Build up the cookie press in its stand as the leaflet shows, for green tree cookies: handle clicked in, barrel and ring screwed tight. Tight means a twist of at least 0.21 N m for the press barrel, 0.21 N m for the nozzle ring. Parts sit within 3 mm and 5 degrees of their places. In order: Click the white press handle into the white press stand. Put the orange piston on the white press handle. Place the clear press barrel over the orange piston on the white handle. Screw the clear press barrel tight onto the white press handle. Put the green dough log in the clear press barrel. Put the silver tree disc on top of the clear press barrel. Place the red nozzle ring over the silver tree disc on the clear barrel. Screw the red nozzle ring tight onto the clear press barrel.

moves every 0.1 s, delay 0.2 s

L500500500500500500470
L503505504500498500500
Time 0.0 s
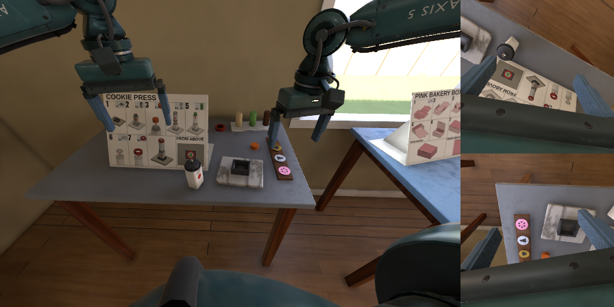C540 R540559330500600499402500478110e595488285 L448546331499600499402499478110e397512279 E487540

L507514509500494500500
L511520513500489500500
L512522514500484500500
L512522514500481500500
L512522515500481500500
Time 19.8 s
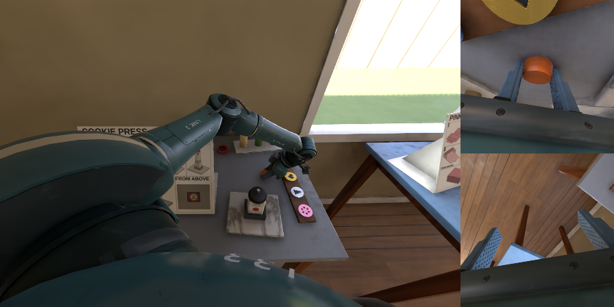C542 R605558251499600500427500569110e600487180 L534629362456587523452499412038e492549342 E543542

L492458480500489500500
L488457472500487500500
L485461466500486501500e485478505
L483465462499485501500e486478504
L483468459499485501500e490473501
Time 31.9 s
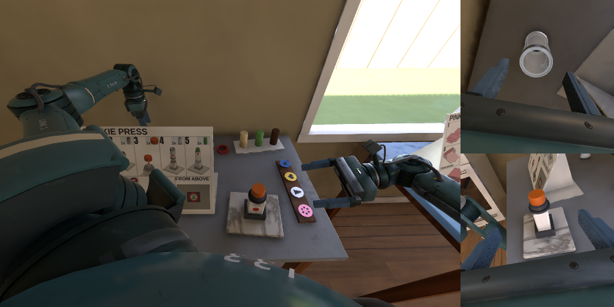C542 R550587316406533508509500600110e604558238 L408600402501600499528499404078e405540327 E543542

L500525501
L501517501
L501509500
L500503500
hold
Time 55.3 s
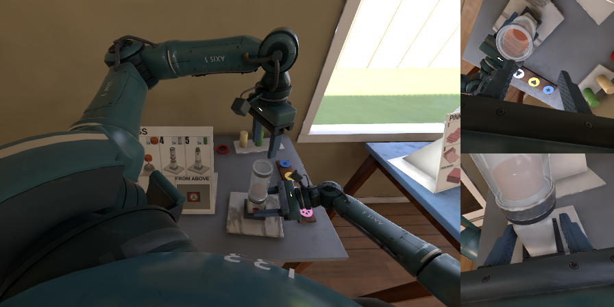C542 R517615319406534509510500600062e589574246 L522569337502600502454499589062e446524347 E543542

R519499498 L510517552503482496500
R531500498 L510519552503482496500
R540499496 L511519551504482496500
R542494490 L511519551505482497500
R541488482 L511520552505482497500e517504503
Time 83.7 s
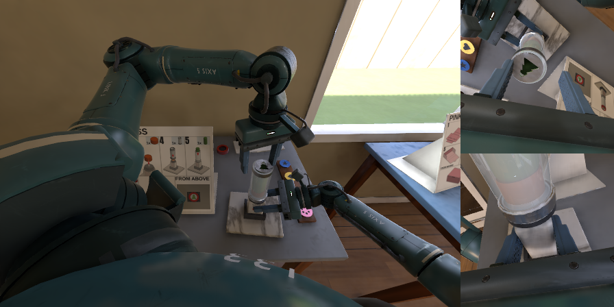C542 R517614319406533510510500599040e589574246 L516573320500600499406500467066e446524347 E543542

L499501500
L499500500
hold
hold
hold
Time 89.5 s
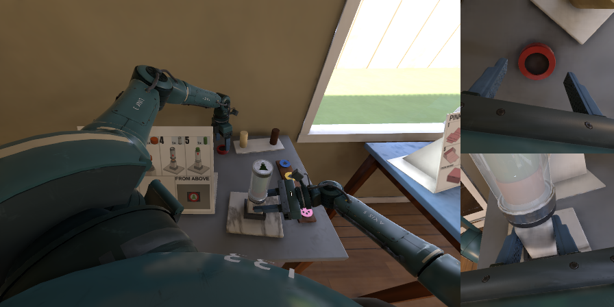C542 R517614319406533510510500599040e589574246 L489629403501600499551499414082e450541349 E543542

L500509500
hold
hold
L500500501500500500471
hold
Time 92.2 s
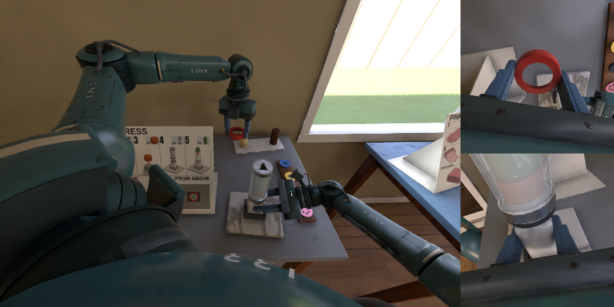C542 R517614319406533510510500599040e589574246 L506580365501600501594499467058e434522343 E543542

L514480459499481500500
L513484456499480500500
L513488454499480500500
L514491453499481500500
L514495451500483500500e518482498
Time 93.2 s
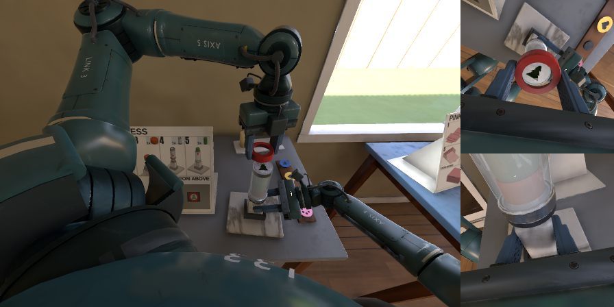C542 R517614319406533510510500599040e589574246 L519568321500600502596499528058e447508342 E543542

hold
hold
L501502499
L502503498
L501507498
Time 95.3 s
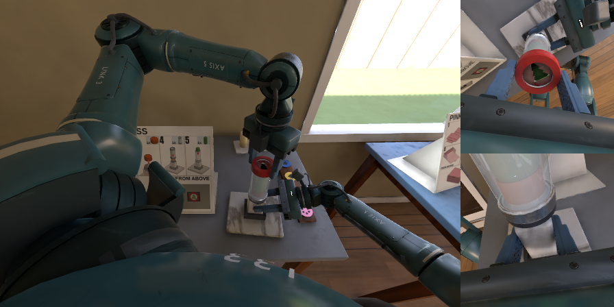C542 R517614319406533510510500599040e589574246 L518575319501600500549500413058e449515345 E543542

L501502500500554500500e501506502
L501502500499553500500
L502502500499552500500
L502502499500553500500e501505502
L502502499500553500500
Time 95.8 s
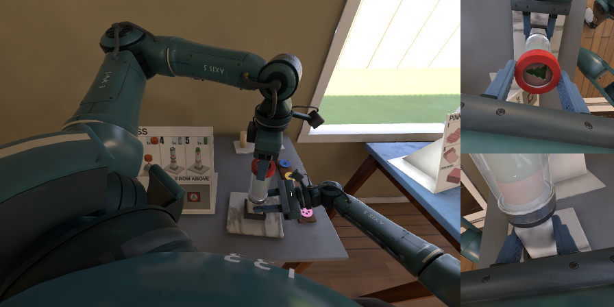C542 R517614319406533510510500599040e589574246 L518575320500600499456499410058e449519346 E543542

L502502499499553500500
L502502499499553500500e501503501
L501502498499553500500
L501502498499553500500
L501502498499553500500
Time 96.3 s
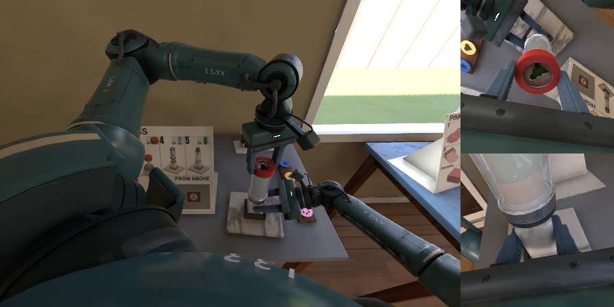C542 R517614319406533510510500599040e589574246 L519575321499600500401499485058e449521347 E543542

L501502498499553500500e501504501
L500502498499552500500
L500501498500552500500
L500501498500551500500
L500501498500540500500e501503501
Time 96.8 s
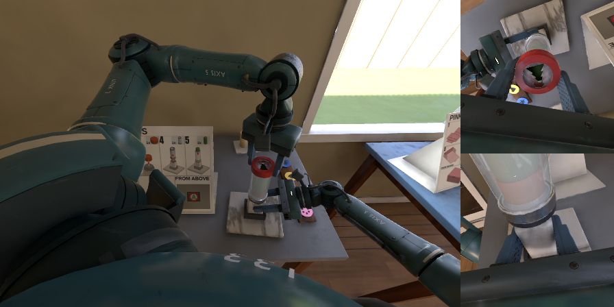C542 R517614319406533510510500599040e589574246 L520575320499600500432499573058e450523347 E543542

L500501499500527500514
L500501499500514501513
hold
L500500500500501500500
L500500500500497499500
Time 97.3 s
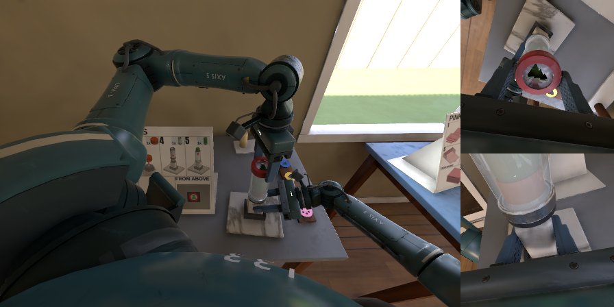C542 R517614319406533510510500599040e589574246 L521576319499600501478499598071e450525348 E543542

L500500501500480500500
L500500502500462500500e498495499
L500501501500451500500
L499500500500447500500
L499500500500447500500e498495499
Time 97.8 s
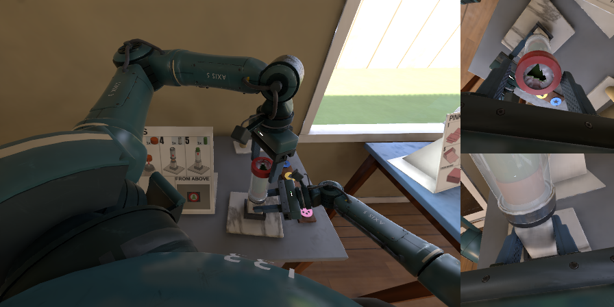C542 R517614319406533510510500599040e589574246 L520576320499600501444499583071e450523347 E543542

L500500501500447500500
L500500501500446500500
L500500501500446500500e499493498
L499500500500446499500
L500500500500447499500
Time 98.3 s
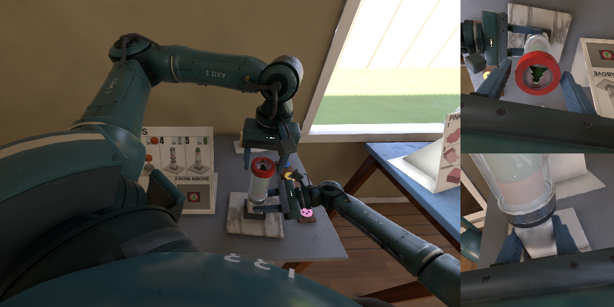C542 R517614319406533510510500599040e589574246 L519576321499600499400499497071e449521347 E543542

L499500500500447500500
L500500500500447500500e500493498
L500500499500446500500
L500500499500446500500
L500501500500447500500e500493498
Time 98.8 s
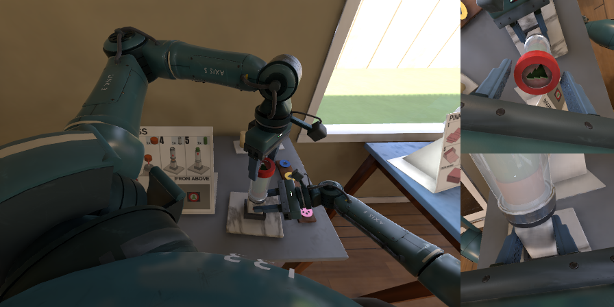C542 R517614319406533510510500599040e589574246 L518576320500600499448500415071e449518346 E543542

L500501500500447500500
L500500499500447500500
L500500500500447500500
L500500500500446500500e500492497
L500501500500449500500
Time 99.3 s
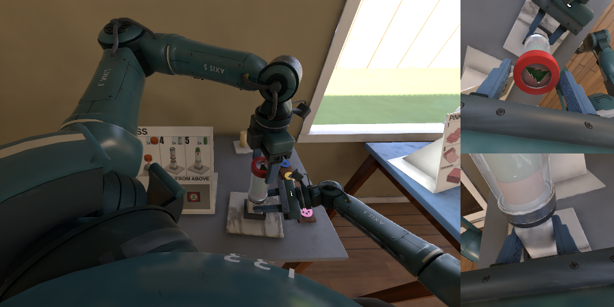C542 R517614319406533510510500599040e589574246 L518576319501600500543499410071e449515345 E543542

L501500499500460500500
L501500500500473500500
L500500500500487500500
hold
hold
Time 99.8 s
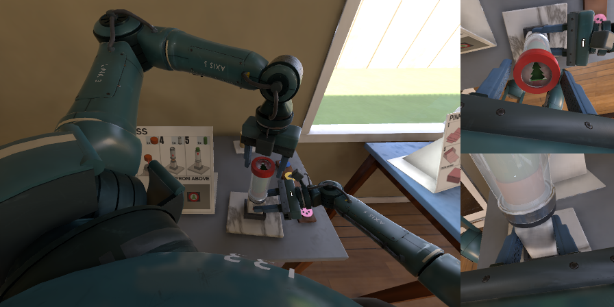C542 R517614319406533510510500599040e589574246 L519576318501600501592499462071e449513344 E543542

L500500501500500500482
hold
hold
L501500500
L501500500500503500500
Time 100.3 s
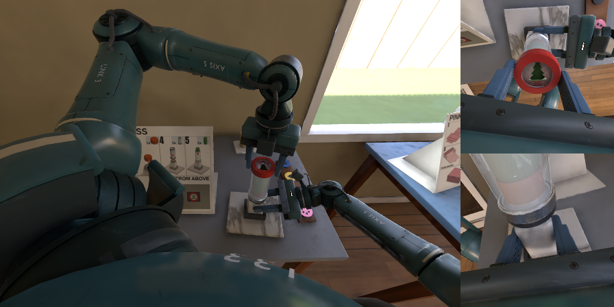C542 R517614319406533510510500599040e589574246 L519576318501600500593500463059e449513344 E543542

L501500500500520500500
L500501500500539499500e499503501
L500501500500549499500
L501501500500552500500
L501501500499554500500
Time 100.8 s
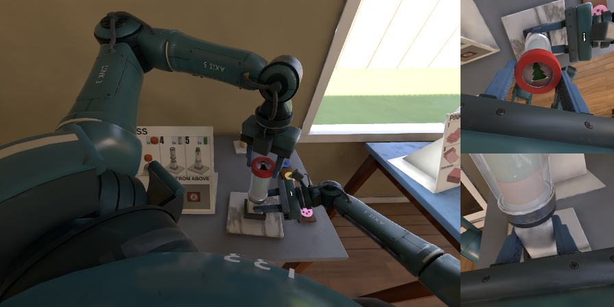C542 R517614319406533510510500599040e589574246 L518576318501600500572500431059e449514345 E543542

L501501500499555500500e501505501
L502500500500554500500
L502500499499554500500
L502500499499555500500
L502501499499554499500e500505501
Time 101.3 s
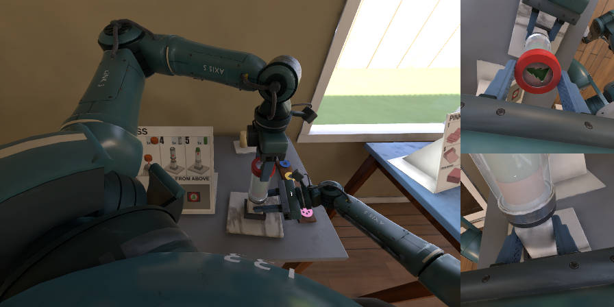C542 R517614319406533510510500599040e589574246 L518576320500600500482500402059e449518346 E543542

L502501498499555500500
L502501498499554500500
L502501498499554500500
L502501498499554500500e502503501
L501501498499555500500
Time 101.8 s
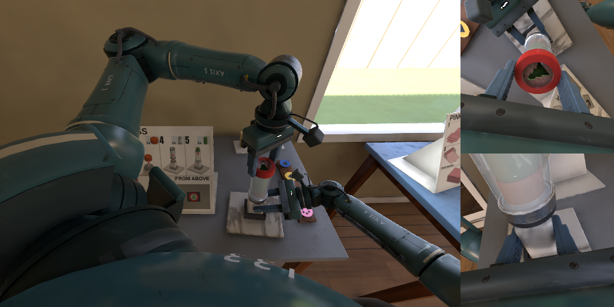C542 R517614319406533510510500599040e589574246 L519576321500600500408499461059e449521347 E543542

L501501497499554500500
L501501497499554500500
L501501497499555501500e502504502
L500501497499554501500
L500501498500552500500
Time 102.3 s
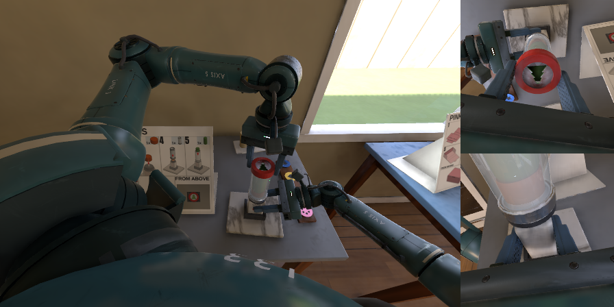C542 R517614319406533510510500599040e589574246 L520576321499600500418499557059e450523347 E543542

L500501498500540501500e501502501
L499501499500528501500
L499501499500515501500
hold
hold
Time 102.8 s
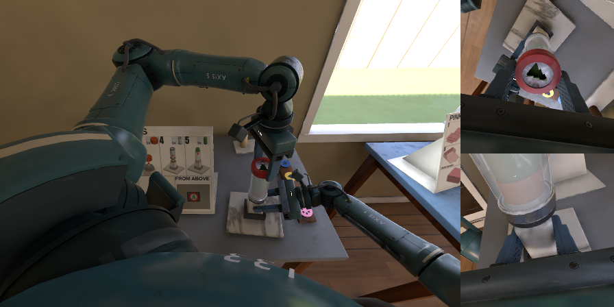C542 R517614319406533510510500599040e589574246 L521576320500600501477499597059e450525348 E543542

L499501499500500500515
L499501499500500500512
hold
hold
L500500501500497501500
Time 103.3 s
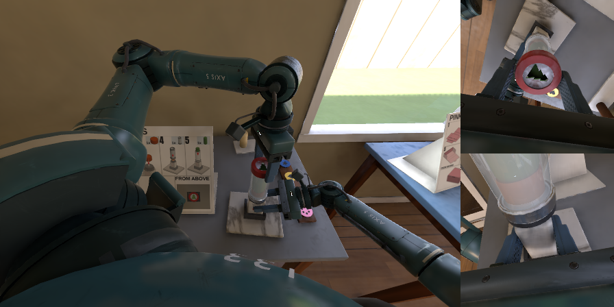C542 R517614319406533510510500599040e589574246 L521576320500600501478499598071e450525348 E543542

L500500501500480501500
L500500501500460500500
L499500501500449500500e497495499
L499500501500446500500
L500500500500445500500
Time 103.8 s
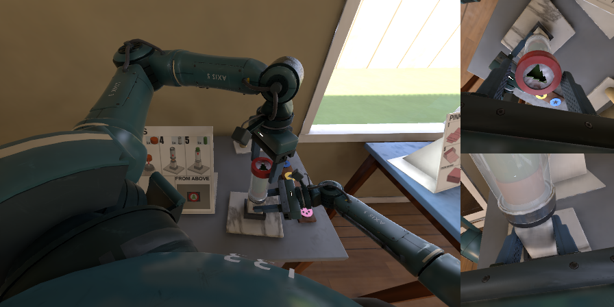C542 R517614319406533510510500599040e589574246 L520576320499600500442499582071e450524347 E543542

L500500500500445500500e500492498
L499500500500445500500
L499500500500445500500
L500500500500445499500
L500500500500444500500e499493498
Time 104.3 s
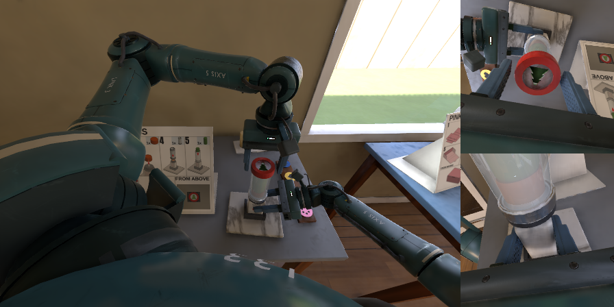C542 R517614319406533510510500599040e589574246 L519576320499600499401499483071e449521347 E543542

L499500500500445500500
L500500500500444500500
L500500499500445500500
L500500500500445500500e500493498
L500501500500444500500
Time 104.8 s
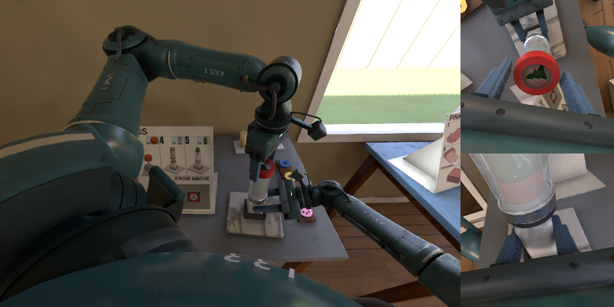C542 R517614319406533510510500599040e589574246 L518576320500600499455499411071e449518346 E543542

L500501500500444500500
L500501499500445500500e500493498
L500500499500445500500
L501500500500445500500
L501500500500447500500e501493497
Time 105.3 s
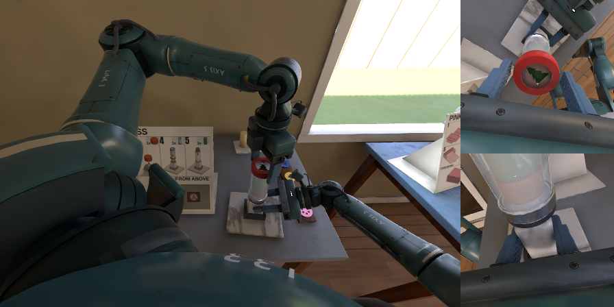C542 R517614319406533510510500599040e589574246 L518577319501600500554499416071e449515345 E543542

L501500500500458500500
L500500500500473500500
L500500501500486500500
L500500501500495500500
hold
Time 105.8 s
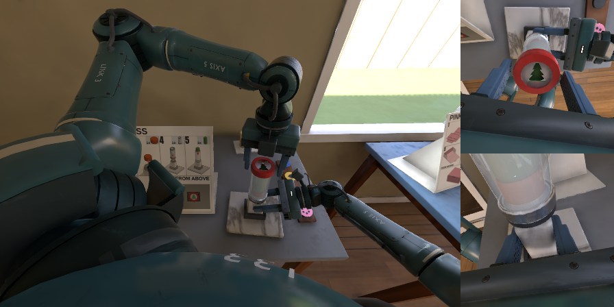C542 R517614319406533510510500599040e589574246 L519576318501600501597499475071e449512344 E543542

L500501500500500500484
hold
hold
L501500500
L501500500500504500500
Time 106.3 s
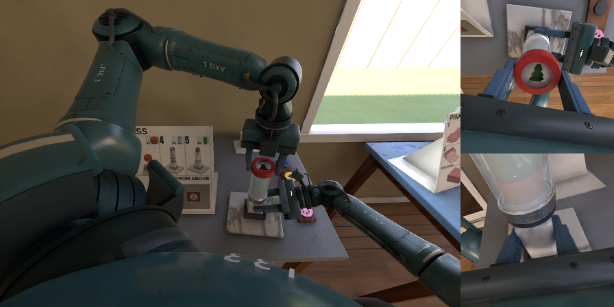C542 R517614319406533510510500599040e589574246 L519576318501600501597499477059e449512344 E543542

L501500500500520500500
L501500500500539500500
L501500500500550500500e500504502
L500500500500553500500
L501500500500554500500
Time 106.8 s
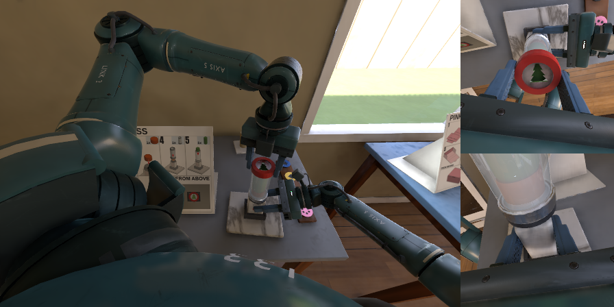C542 R517614319406533510510500599040e589574246 L519576318501600500581500442059e449514345 E543542

L501500500500555500500e500505502
L501500500500555500500
L501500500500554500500
L501500500500554500500
L501500499500554500500e501503501
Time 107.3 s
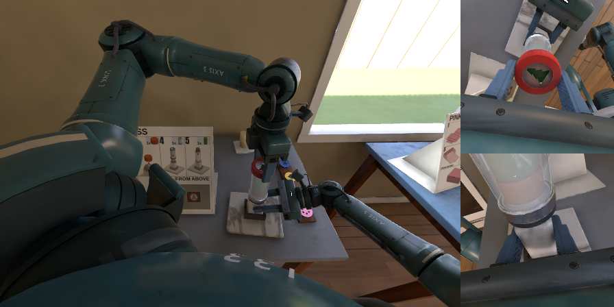C542 R517614319406533510510500599040e589574246 L518577320501600499496499400059e449518346 E543542

L502500499500554500500
L502500499500554500500
L502500499499555500500
L502500498499555500500e501503501
L502500498499554500500
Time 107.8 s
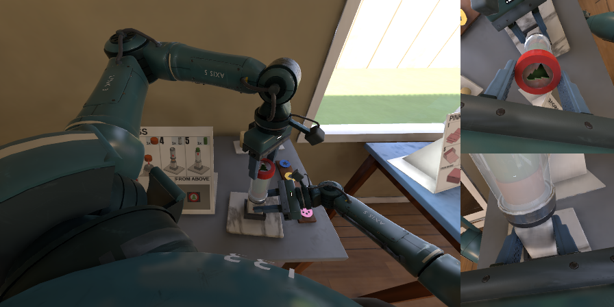C542 R517614319406533510510500599040e589574246 L519577321499600499414499449059e449521347 E543542

L501500498499554500500
L501500498499555500500e501504501
L501500498499555500500
L501500498499554500500
L501500498500553500500
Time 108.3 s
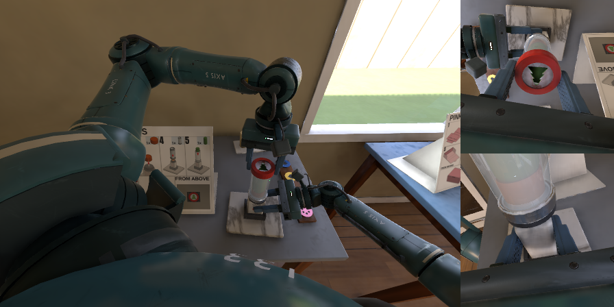C542 R517614319406533510510500599040e589574246 L520577321499600500411499545059e450523347 E543542

L501500499500542500500e503501500
L501500499500530500500
L501500499500517500500
hold
hold
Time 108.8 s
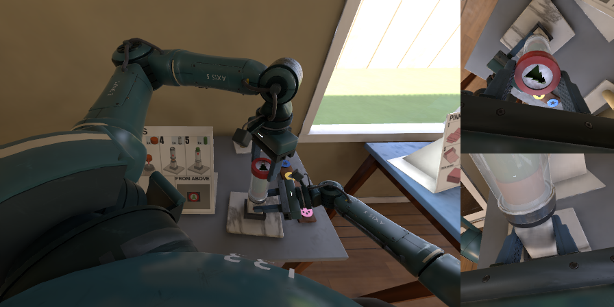C542 R517614319406533510510500599040e589574246 L520577320499600501462499592059e450524348 E543542

L500500500500500500500
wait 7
L500500500500500500514
L500500500500500500512
hold
hold
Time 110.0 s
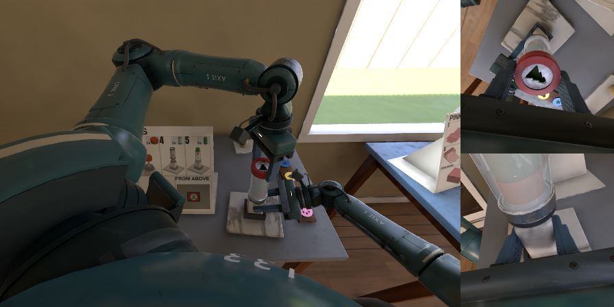C542 R517614319406533510510500599040e589574246 L520577320499600501463499593067e450524348 E543542

hold
L500495501500501500500
L501486500500502500500
L499474498
R499503500500500500520 L496465495
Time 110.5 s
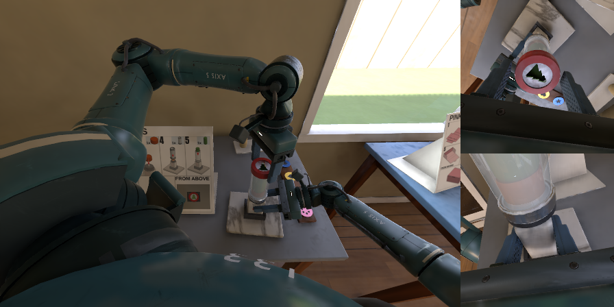C542 R517614319406533510510500599040e589574246 L520574320499600501464499593071e450523347 E543542

L487465488
L476471479
R500500500 L468480473e480489493
L465488472e476493493
L470495477e480497494
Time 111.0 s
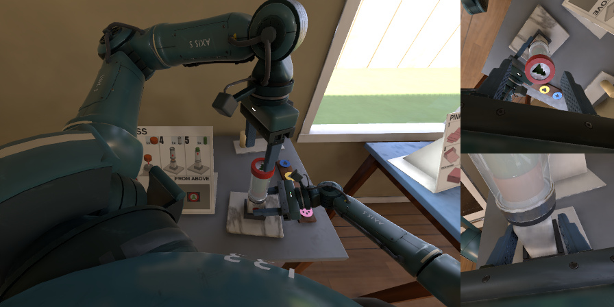C542 R517614319406533510510500599060e589574246 L511558311499600501465499594071e445517345 E543542

L478498483
R506500500 L487499489
R514500499
R527500498
R538500497
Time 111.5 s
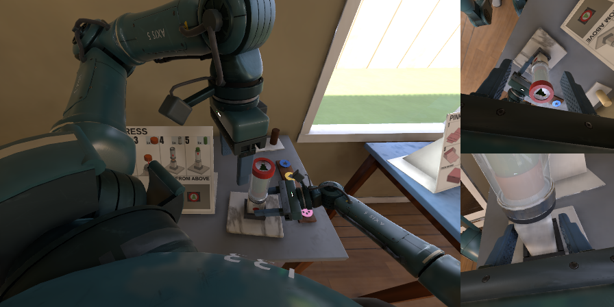C542 R519614319406533510510500599060e590574245 L501556303499600501465499594071e438516343 E543542

R542493497
R539484497
R530480497
R520481498
R510487499
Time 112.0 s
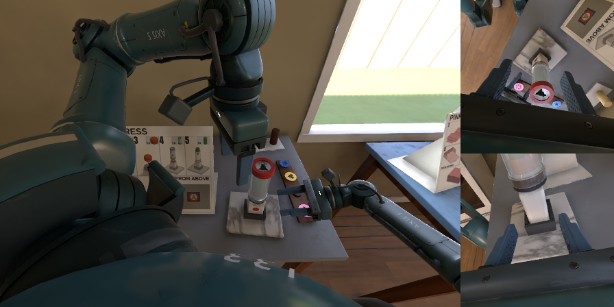C542 R539609317406533510510500599060e597570241 L501556303499600501465499594071e438516343 E543542

hold
hold
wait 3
L500500499
hold
hold
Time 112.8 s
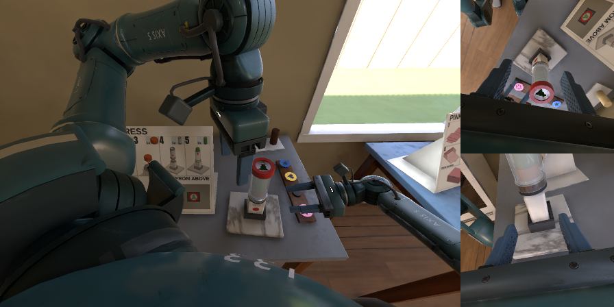C542 R542606317406533510510500599060e598568240 L501556303499600501465499594071e438516343 E543542

hold
hold
hold
hold
hold
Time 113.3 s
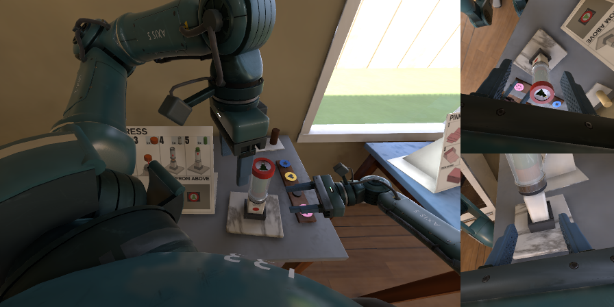C542 R541606317406533510510500599060e598568240 L501556303499600501465499594071e438516343 E543542

hold
hold
hold
hold
hold
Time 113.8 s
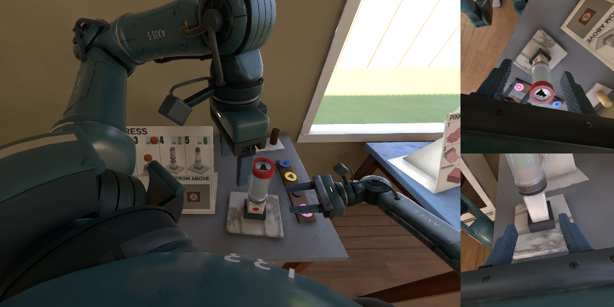C542 R541606317406533510510500599060e598568240 L501556303499600501465499594071e438516343 E543542

done
